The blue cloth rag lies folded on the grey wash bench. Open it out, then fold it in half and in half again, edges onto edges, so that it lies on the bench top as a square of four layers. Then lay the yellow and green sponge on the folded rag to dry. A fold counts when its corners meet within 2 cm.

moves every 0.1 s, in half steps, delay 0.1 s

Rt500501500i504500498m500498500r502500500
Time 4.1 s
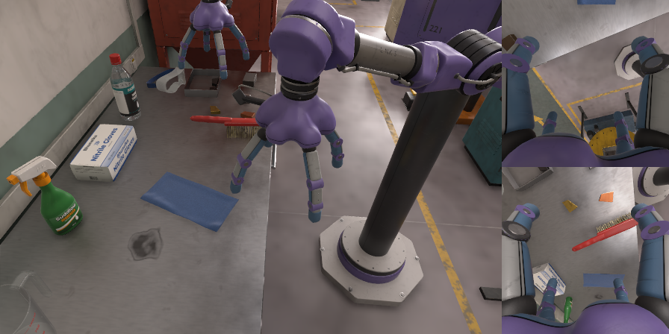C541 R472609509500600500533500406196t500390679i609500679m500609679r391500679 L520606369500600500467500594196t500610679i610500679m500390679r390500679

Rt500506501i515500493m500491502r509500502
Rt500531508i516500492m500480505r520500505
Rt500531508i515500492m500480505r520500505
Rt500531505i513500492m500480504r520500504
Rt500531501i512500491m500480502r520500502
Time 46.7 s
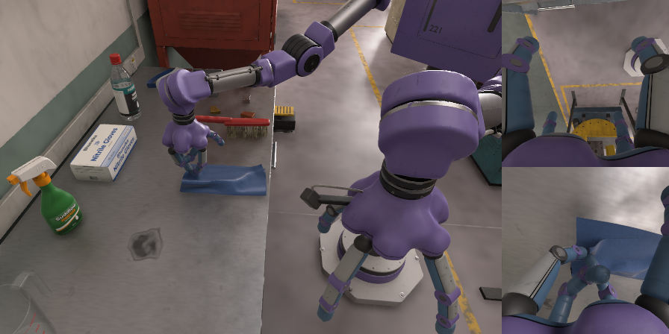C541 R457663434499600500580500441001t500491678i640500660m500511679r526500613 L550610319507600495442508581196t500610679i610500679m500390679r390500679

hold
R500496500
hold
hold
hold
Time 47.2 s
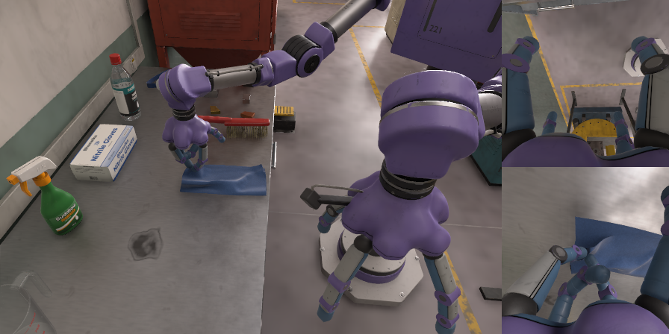C541 R457661435500600500580500441001t500491678i640500660m500511679r526500613 L550610319507600495442508581196t500610679i610500679m500390679r390500679

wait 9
R499500512500504500500
R497498524500508500500
R496498532500510500500
R496498532500512498500
R498498530500512498500
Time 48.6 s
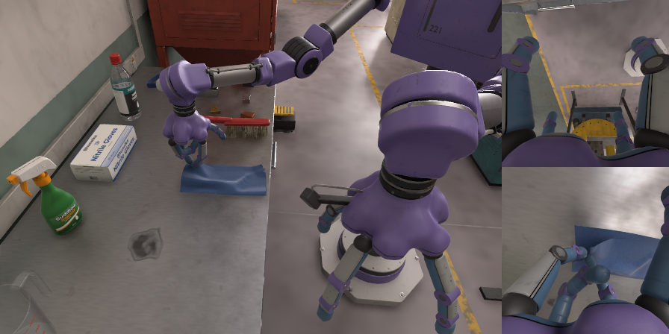C541 R457660440499600500577500436001t500491678i640500660m500511679r526500613 L550610319507600495442508581196t500610679i610500679m500390679r390500679

R496496530500510500500
R498498528500508500500
R497500524500508500500
R499498516
R500500506502502498500
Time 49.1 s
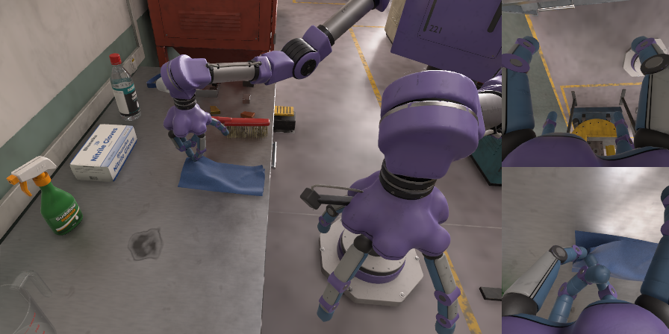C541 R456660447499600500571500430001t500491678i640500660m500511679r526500613 L550610319507600495442508581196t500610679i610500679m500390679r390500679

hold
R500500498
hold
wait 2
R498510508500508500500
R495522516500514500500
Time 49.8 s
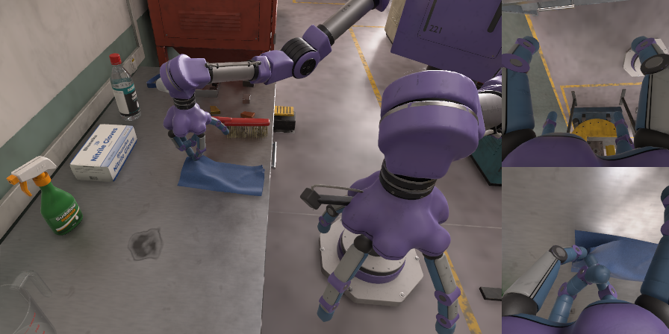C541 R456660447500600500571500430001t500491678i640500660m500511679r526500613 L550610319507600495442508581196t500610679i610500679m500390679r390500679

R495528518500514500500
R495526514500512502500
R495522510500512502500
R494522508500510500500
R494514504
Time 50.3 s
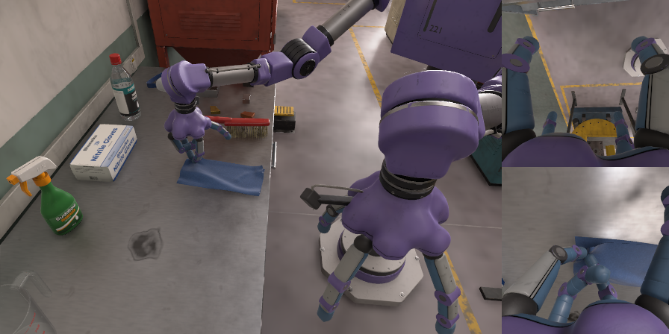C541 R455666451500600501562501422001t500491678i640500660m500511679r526500613 L550610319507600495442508581196t500610679i610500679m500390679r390500679

hold
hold
hold
hold
Rt500485503m500508501
hold
